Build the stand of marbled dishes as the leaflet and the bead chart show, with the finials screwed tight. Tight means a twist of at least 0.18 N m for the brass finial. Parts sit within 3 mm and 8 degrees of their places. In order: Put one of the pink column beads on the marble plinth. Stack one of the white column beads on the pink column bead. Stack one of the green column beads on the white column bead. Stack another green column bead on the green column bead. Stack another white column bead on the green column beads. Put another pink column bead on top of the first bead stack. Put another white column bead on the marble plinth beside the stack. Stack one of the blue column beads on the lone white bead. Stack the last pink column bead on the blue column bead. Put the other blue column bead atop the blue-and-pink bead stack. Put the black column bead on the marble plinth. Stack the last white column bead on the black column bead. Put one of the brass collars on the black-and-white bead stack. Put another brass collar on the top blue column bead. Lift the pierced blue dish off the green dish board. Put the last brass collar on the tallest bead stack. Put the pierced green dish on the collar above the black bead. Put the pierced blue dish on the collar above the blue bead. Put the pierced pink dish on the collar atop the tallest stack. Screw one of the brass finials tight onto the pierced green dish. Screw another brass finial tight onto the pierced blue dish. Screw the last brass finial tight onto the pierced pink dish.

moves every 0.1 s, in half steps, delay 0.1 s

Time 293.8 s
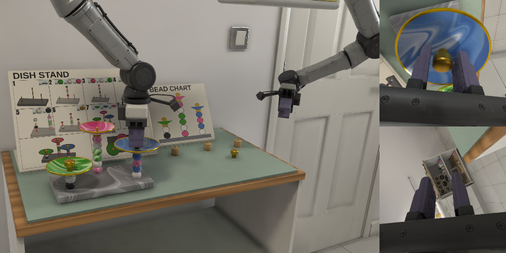C517 R588583582474544414513590541026e668519608 L470587496500600500520500402033e427477469

L502500499500386500500
L500500500500386500500
L500500500500388500500
L499500498500388500500
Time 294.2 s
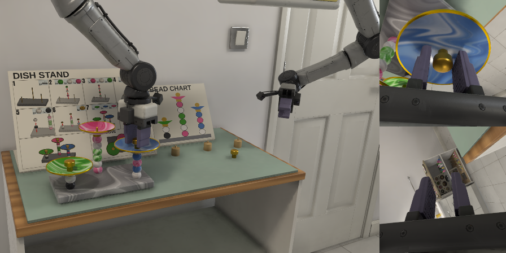C517 R588583582474544414513590541026e668519608 L470587496501600500585500448033e428477468

L499500498500386500500
L500500500500386500500
L500500500500386500500
L500500500500386500500
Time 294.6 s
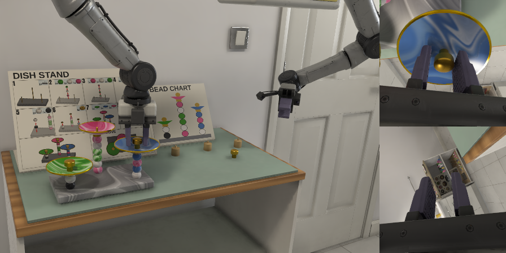C517 R588583582474544414513590541026e668519608 L470587496500600500597500526033e429477466

L500500500500388500500
L500500500500388500500
L500500500500386500500
L500500500500386500500
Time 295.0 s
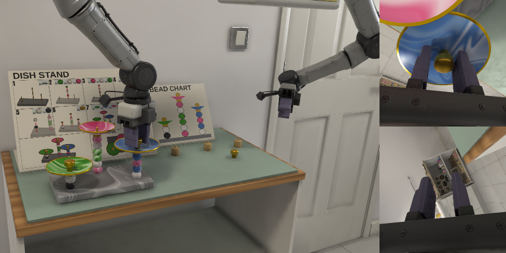C517 R588583582474544414513590541026e668519608 L470587495500600500547500588033e431477464

L500500500500394500467
L500500500500428500500e508502490
L498500501500468500500
L499500503500492500500
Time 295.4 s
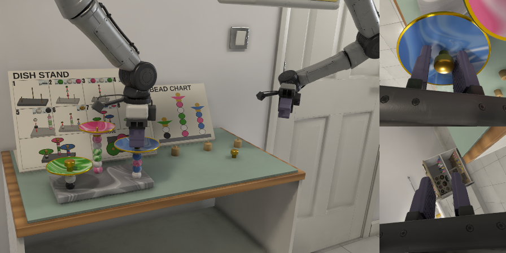C517 R588583582474544414513590541026e668519608 L471587495500600500486500599033e433477460

hold
hold
hold
hold
L500500500500546500500
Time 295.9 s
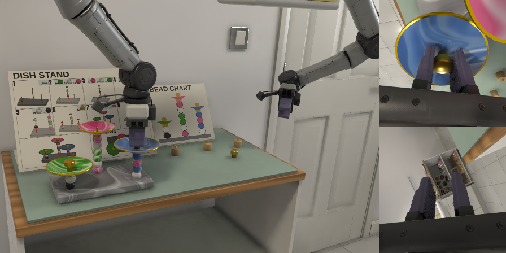C517 R588583582474544414513590542026e668519609 L470587496500600500485500599025e433477461

L500500500500590500500
L500500500500612500500
L502500499500614500500
L502500499500614500500
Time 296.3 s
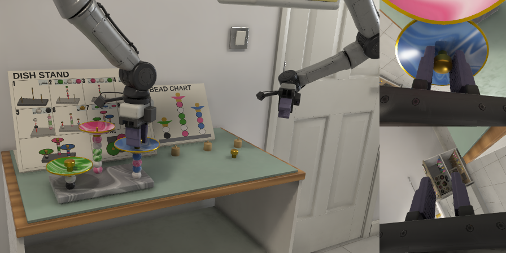C517 R588583582474544414513590542026e668519608 L470587496500600500545500589025e431477463

L502500499500612500500
L502500499500614500500
L501500497500614500500
L501500497500614500500
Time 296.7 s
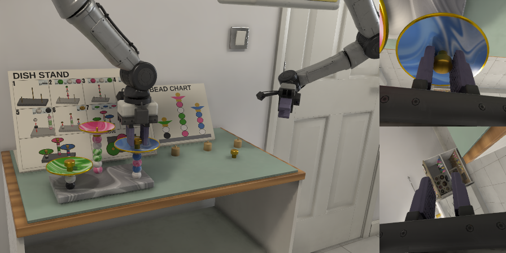C517 R588583582474544414513590542026e668519609 L470587496500600500596500528025e429477466

L501500497499612498500
L501502497500612500500
L501502497500614500500
L500502496498614501500
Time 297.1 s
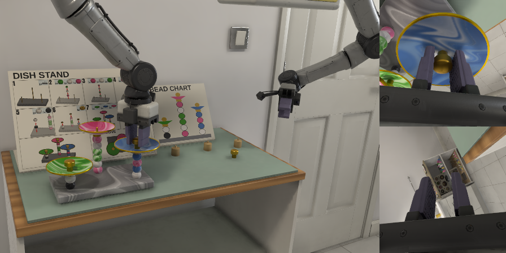C517 R587583582474544414513590542026e668519609 L471587496501600500587499450025e428477468

L500502496498614501500
L500502496500614500500
L498502497500614500500
L498502497500614500500
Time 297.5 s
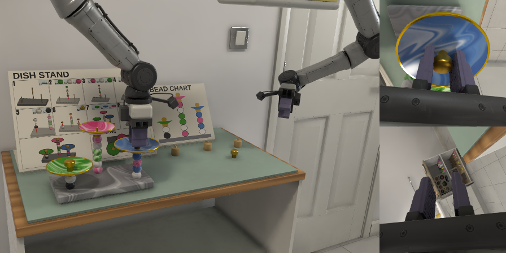C517 R588583582474544414513590542026e668519609 L471587496501600500522500403025e427477469

L498502497501614502500
L496502498501614502500
L496502498500614500500
L496502498500612500500
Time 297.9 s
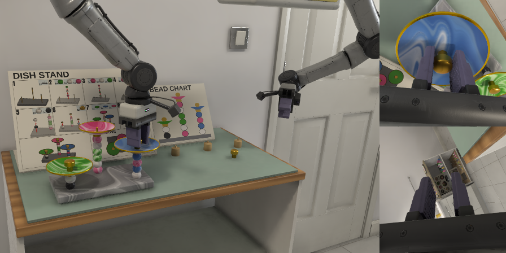C517 R588583582474544414513590542026e668519609 L471587496500600500444500417025e426477470

L496502498500614500500
L497502499500614500500
L497500499500614500500
L497500499500612500500
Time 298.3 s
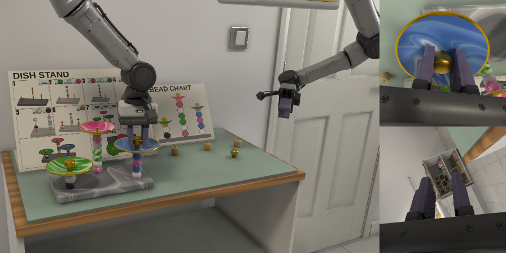C517 R588583582474544414513590541026e668519609 L471587496500600499401500484025e426477471

L497500499500606500514
L499502498500572500508
L500502500500534500500
hold
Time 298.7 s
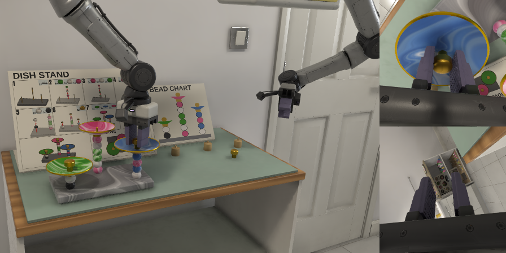C517 R588583582474544414513590542026e668519608 L471587495499600500411500545027e425477472

L500500500
hold
hold
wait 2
L501500502500454500500
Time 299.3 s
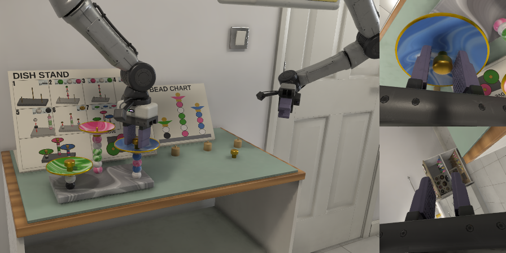C517 R588583582474544414513590542026e668519609 L471587495500600500411500546033e425477472

L501500502500410500500
L500500500500388500500
L500500500501388502500
L500500500501386502500
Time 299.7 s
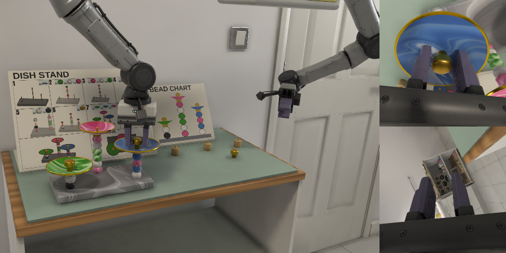C517 R588583582474544414513590541026e668519609 L471587495500600499401500486033e426477472

L500500500500386500500
L500500500500386500500
L500500500500388500500
L501500502500388500500
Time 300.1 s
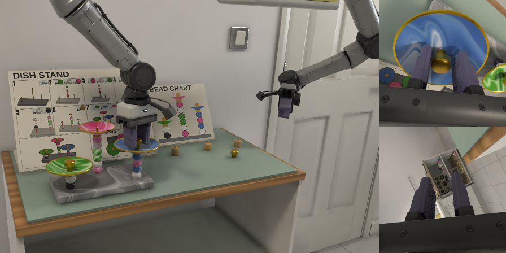C517 R588583582474544414513590541026e668519609 L471587496500600499442499418033e426477471

L500500500500386500500
L500500500500386500500
L502502499500386500500
L500502500500388500500
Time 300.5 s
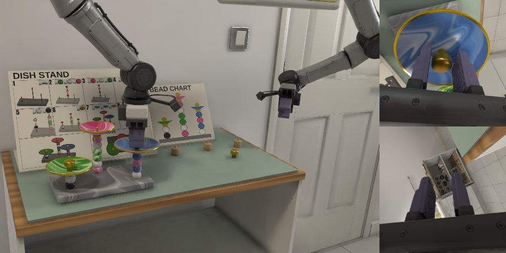C517 R588583582474544414513590541026e668519609 L470587496500600500520499402033e427477469

L500500500500388500500
L500498500500386500500
L500500500500386500500
L500500500500388500500
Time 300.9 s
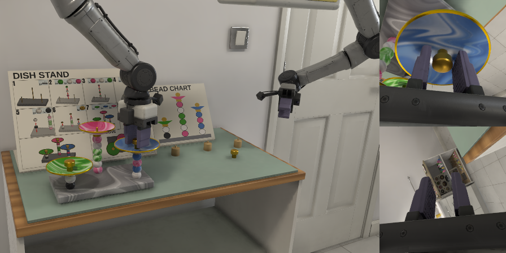C517 R588583582474544414513590541026e668519609 L471587496501600500585499447033e428477468

L500500500500386500500
L500500500500386500500
L500500500500388500500
L500500500500388500500
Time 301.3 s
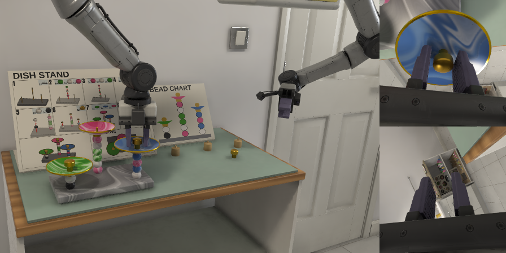C517 R588583582474544414513590541026e668519609 L470588496500600500597499526033e429477466

L500500500500386500500
L500500500500386500500
L500500500500386500500
L502500499500386500500e509500487
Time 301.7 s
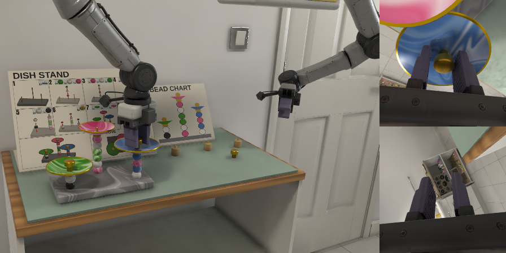C517 R588583582474544414513590541026e668519609 L470588495500600501547499588033e431478463

L502500499500394500467
L500500500500430500500
L500500500500468500500
hold
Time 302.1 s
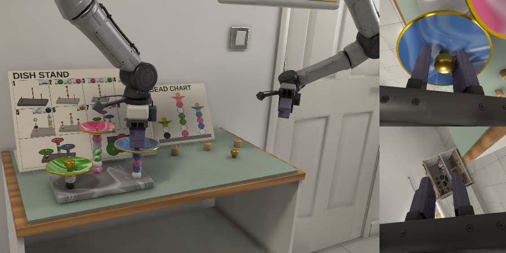C517 R588583582474544414513590541026e668519608 L471588495500600500487500599033e433478461

hold
hold
hold
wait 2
L501500497500542500500
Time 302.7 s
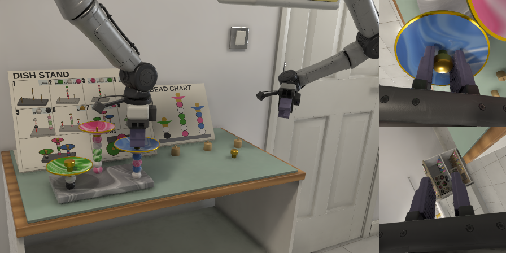C517 R588583582474544414513590542026e668519608 L471588496500600501485499599025e433478461

L501500497500586500500
L501500497500606500500
L500500496500608500500
L500500496500606500500
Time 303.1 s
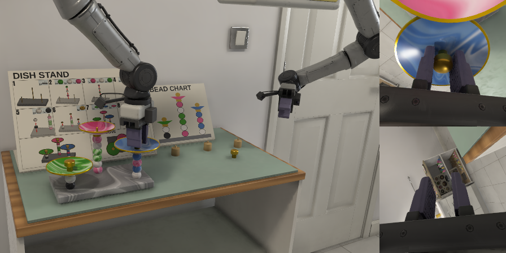C517 R588583582474544414513590542026e668519608 L471588496500600501541499591025e431478463

L500500496500606500500
L500500496500608500500
L500500496498608501500
L500500496498608501500
